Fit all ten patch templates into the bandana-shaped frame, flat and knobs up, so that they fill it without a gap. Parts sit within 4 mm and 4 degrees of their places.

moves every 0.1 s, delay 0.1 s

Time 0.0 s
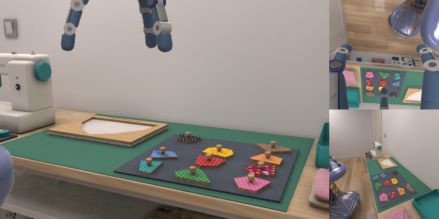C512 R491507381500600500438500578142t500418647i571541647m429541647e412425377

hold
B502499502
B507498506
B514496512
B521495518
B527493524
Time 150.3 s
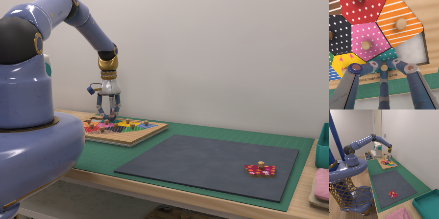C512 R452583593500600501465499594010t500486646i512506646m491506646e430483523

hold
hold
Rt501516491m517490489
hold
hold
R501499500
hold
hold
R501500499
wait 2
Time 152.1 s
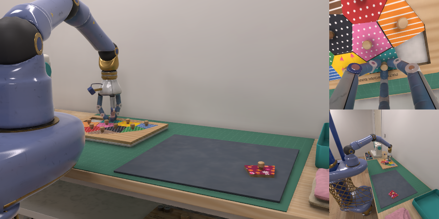C512 R452583593500600501465499594014t500484647i514508647m489507647e430483523

Rt500491500i507504500m490505500
Ri508505500m490505500
Ri506504500
Ri503502500
hold
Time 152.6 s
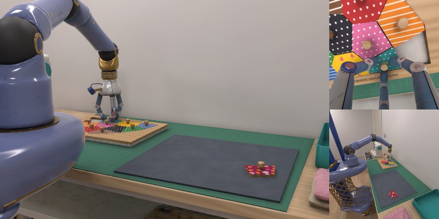C512 R452583593500600501465499594034t500475647i522512646m479512646e430483523

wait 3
R500499500
R500497501
R500493500
R500489499e496495499
R500486499
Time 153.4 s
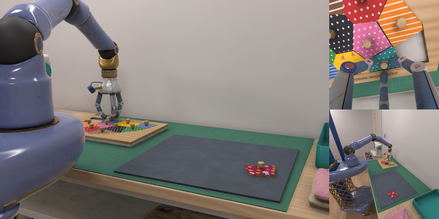C512 R453580593500600501465499594034t500475647i522512646m478512646e430481523

R501483500
R502484500
R501487500
R500491500
hold
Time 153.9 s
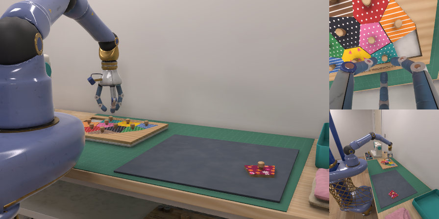C512 R453573593500600501465499594034t500475647i522512646m478512646e429477521

hold
hold
R504499495
R509498489
R516497482
R521496476
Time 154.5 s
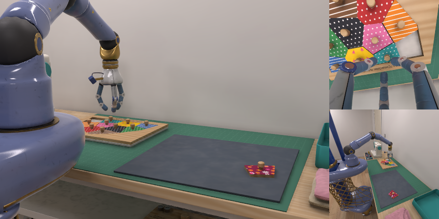C512 R455572590500600501465499594034t500475647i522512646m478512646e430473519

R526496470
R529496467499500500500
R532496465
R533496464
R532496463e512483487
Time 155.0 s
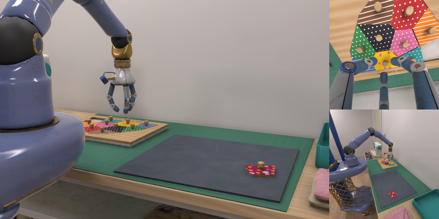C512 R470571573500600501465499594034t500475647i522512646m478512646e438462512

R531496463
R531497463
R532498464
R532498466
R533498466
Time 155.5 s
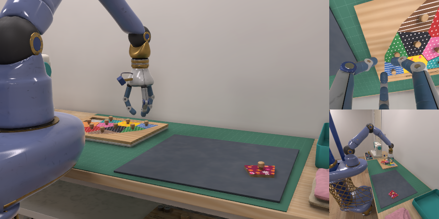C512 R489569551500600501465499594034t500475647i522512646m478512646e446454504

R533499465
R533499465
R532499464
R532498464e516496488
R532498463
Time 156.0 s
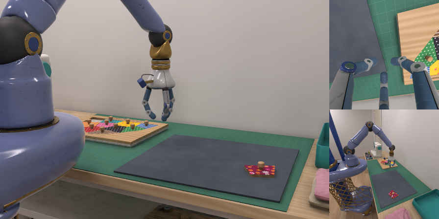C512 R506568532500600501465499594034t500475647i522512646m478512646e457451496

R532499463
R532500463
R531501464
R531502465
R532502464
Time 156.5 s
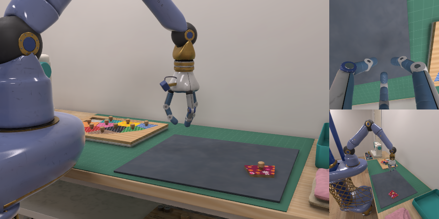C512 R521569514500600501465499594034t500475647i522512646m478512646e468451488

R532501463
R533500463
R533501464e519508488
R533502464
R532502464
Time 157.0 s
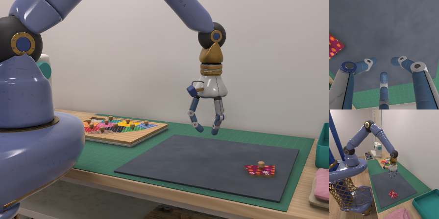C512 R539569494500600501465499594034t500475647i522512646m478512646e479455480

R531503463
R531504464499501499500
R531504465
R528503469
R523502475
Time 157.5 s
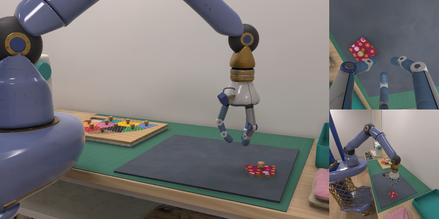C512 R556571474500600500466500594034t500475647i522512646m478512646e490462471

R517501481
R513501486
R509501489
R506500494
R503499497
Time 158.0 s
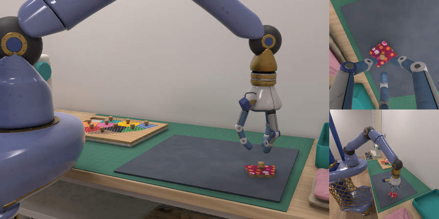C512 R563572466500600500466500594034t500475647i522512646m478512646e494465467

hold
R500500500
hold
hold
R500502500
R500505500
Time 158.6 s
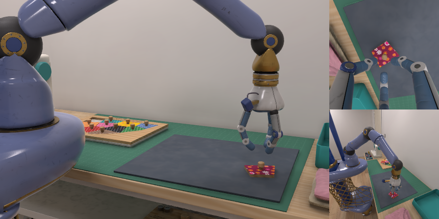C512 R564573465500600500466500594034t500475647i522512646m478512646e495466466

R499509500
R499512500
R500515501
R500516501
R500514501
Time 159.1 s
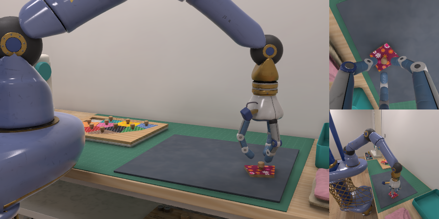C512 R564579465500600500466500594034t500475647i522512646m478512646e497469467

R499511500
R499508499
R499506499
hold
hold
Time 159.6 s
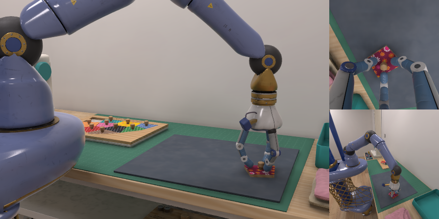C512 R563583465500600500466500594034t500475647i522512646m478512646e498471467

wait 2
Rt500503500i498499500m502499500
Rt500505500i496498500m504498500
Rt500505500
Rt500505500i496498500m504498500
Rt500505500i496498500m504498500
Rt500505500i496498500m504498500
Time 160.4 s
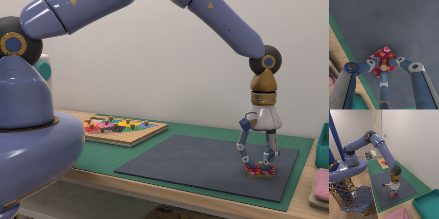C512 R563583465500600500466500594024t500481647i518510646m482510646e498471467

Rt500505500i496498500m504498500
Rt500505500i496498500m504498500
Rt500505500i496497500m504498500
Ri496497500m504498500
Rt500504498i496497498m504498498
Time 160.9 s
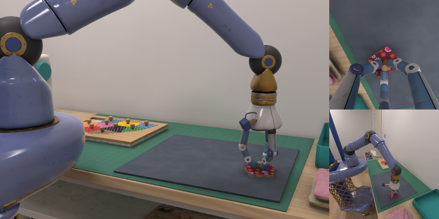C512 R563583465501600500466500594013t500487647i513508647m487508647e498471467

Rt500509495i489493493m512493493
Rt500515491i482489488m518489488
Rt500516491i480489487m520488487
Rm519489487
hold
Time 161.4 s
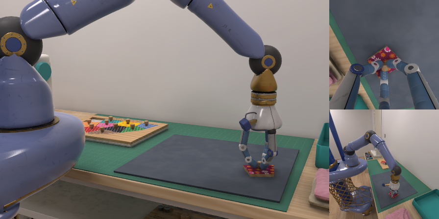C512 R563583465500600500466500594010t500489646i512507646m488507646e498471467

hold
Rm518489488
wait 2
R500493500e497497503
R498485501
R493480506500497500500
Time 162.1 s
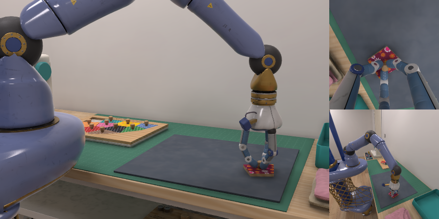C512 R563581465501600500466501594010t500489646i512507646m488507646e496470468

R487478511500494500500
R478481521500491500500
R469486529500489501500
R466491534500489501500
R466495535500489501500
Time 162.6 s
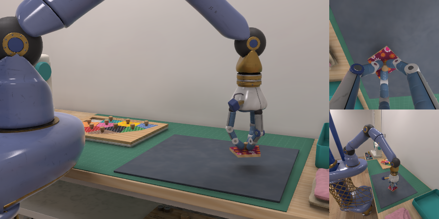C512 R550572478501600500451500587010t500489646i512507646m488507646e486458472

R466497535500489501500
R467497534500490500500e479488516
R467498533500491500500
R466498534500490501500
R467498533500490501500
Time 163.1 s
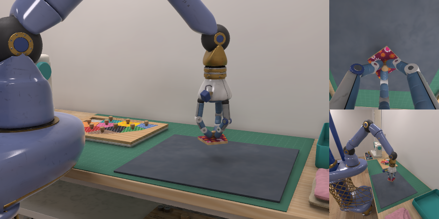C512 R534571495501600500437501577010t500489646i512507646m488507646e475451480

R467498534500491501500
R468499534500491500500
R468500535500491500500t500514492i480490487
R466501535500491501500
R467501534500491501500e482499515
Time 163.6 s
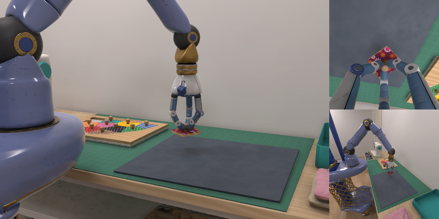C512 R517570514501600500424501565010t500489646i512507646m488507646e466449486

R467500534500491501500
R467499536500490500500
R468498536500490500500
R467498536501490500500
R467499534501490500500
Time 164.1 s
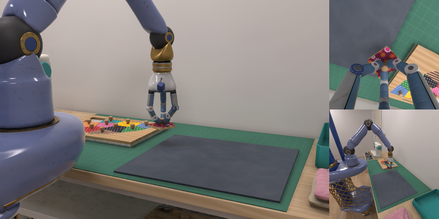C512 R499570533500600500414500551010t500489646i512507646m488507646e456449494

R466500534500491500500
R466501535500491501500
R465501535500491501500e482508515
R465500534501490500500
R465500534501490500500
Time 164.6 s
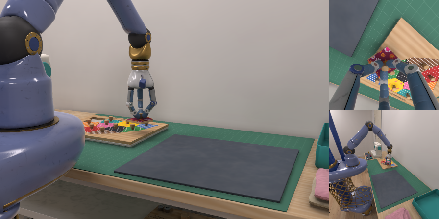C512 R481570552500600500406500535010t500489646i512507646m488507646e447453502

R466500532500491500500
R466500531500491500500
R467500532501490500500
R467501533501490500500
R467501533501490500500
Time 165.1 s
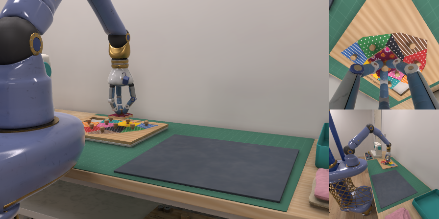C512 R462570570500600500401500517010t500489646i512507646m488507646e440459509

R467501533500490500500
R469502534500490500500
R469504536501489500500
R471504533501490500500e485527516
R473504529501491500500
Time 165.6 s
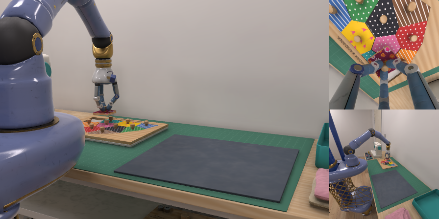C512 R445572588500600500400500498010t500489646i511507646m488507646e433472518

R478506523501492500500
R484509516501494501500
R491511510501496501500
R496512504
R498511501
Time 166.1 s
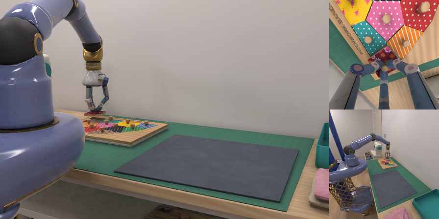C512 R437576598500600500401500486009t500489646i511507646m488507646e430483523

R499509500
R500506500
R501504500
hold
R500500500
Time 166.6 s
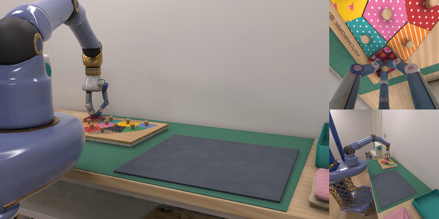C512 R436580598500600501401500486009t500489646i511507646m488507646e430484523

hold
Ri480491487m519490488
hold
R500499500500499499500
R500499500500498499500
R500501499
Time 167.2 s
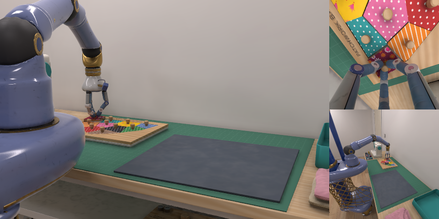C512 R436580598501600501401501485009t500489646i511507646m488507646e430484523

R500502499
R500503500
R500503500
R500502500
hold
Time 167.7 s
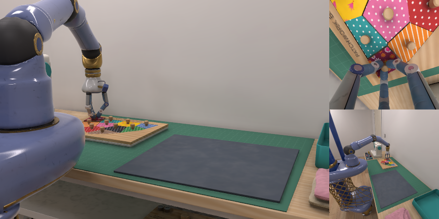C512 R436581598501600501401501484009t500489646i511507646m488507646e430485524

hold
R500501500
R500502500
R500502500
Rm520491488
R500501500
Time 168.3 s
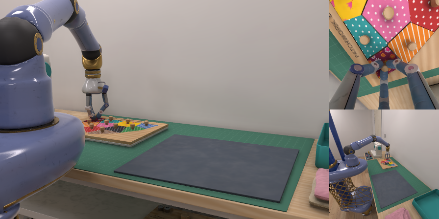C512 R436582598501600501401501484009t500489646i511507646m488507646e430485524

hold
hold
R500499500
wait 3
Rt500507497i489495495m510495495
Rt500500501i499500500m501500500
Rt500499500i501500500m499500500
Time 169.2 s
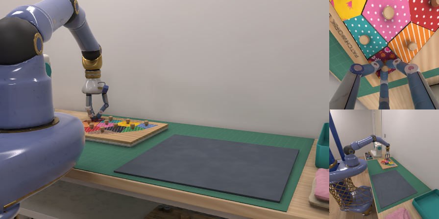C512 R436582598501600501401501484011t500488647i512508646m487507646e430486524

Rt500499499i501501499m499501499
Rt500498499i501501499m499501499
Rt500497499i502501499m498501499
Rt500490500i508504500m492504500
Rt500489501i509504501m492505501
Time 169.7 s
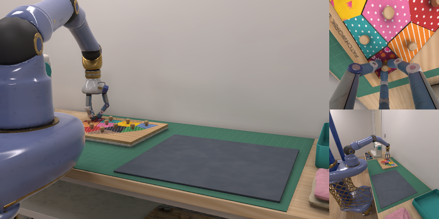C512 R436582598501600501401501484017t500485646i514509646m485509646e430486524

Ri506503501m494503501
hold
hold
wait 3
R500498499
R500497499
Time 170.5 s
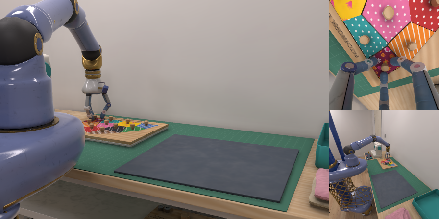C512 R436582598501600501401501484034t500475647i521512646m478512647e430485524

R500493500
R499489501
R499486500
R500484499
R501485499
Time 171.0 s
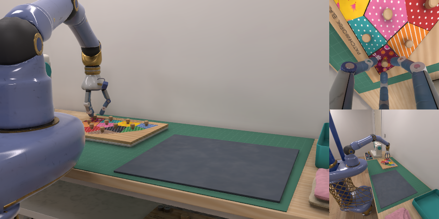C512 R436577598501600501401501484034t500475647i521512646m478512647e430482523

R501487499
R500492500
R499496500
hold
hold
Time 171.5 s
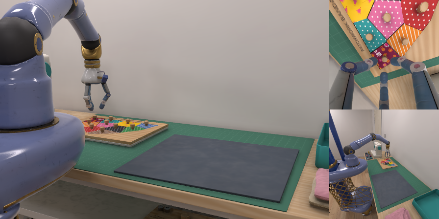C512 R436572598501600501401501484034t500475647i521512646m478512647e430480522

hold
R502496497500502500500t500495500i505503500m496503500
R504490492500504500500t500489500i510506500m491506500
R505484487500506500500t500484500i514508500m487508500
R506479482500509501500t500482500i516509500m484509500
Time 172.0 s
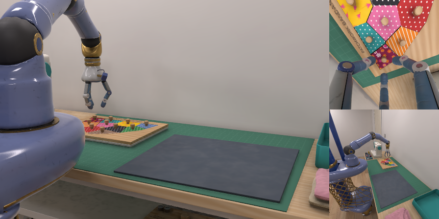C512 R437569595501600501401501490052t500466647i529517647m471517647e430474520

R509474476499513501500t500482500i516510500m483509500
R513471470499515500500t500482500i517510500m483510500
R514472469499516500500t500482500i517510500m483510500
R514474468499517500500t500482500i517510500m483510500
R514477468499516500500t500482500i517509500m483510500
